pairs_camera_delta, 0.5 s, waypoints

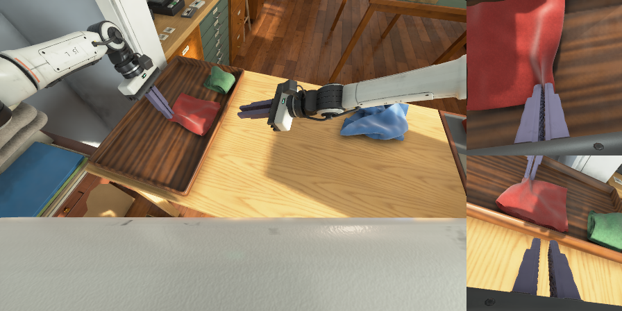R 33 -143 583, -75 -6 66, 29 -92 25, 13. L -231 -150 639, 30 53 79, -30 84 -45, 4. Base. Head 0 60. Camera 505, 0 -50 -87

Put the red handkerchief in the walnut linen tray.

R: position x=+0 y=+0 z=+0 | L: position x=-1 y=+4 z=+2 rotation rx=+0.1 ry=+0.1 rz=-0.1 grip=+11 | base forward=+0 left=+0 turn_left=+0.0
